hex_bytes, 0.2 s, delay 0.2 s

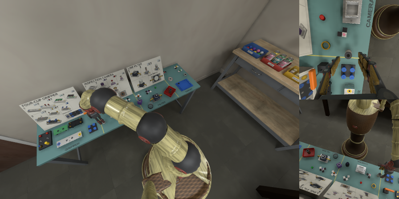R -447 959 397, 1 100 0, 57 0 -82, 66. Camera 1061, 1 84 54, 100 -1 0

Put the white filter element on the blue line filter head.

8018057FC800800800806
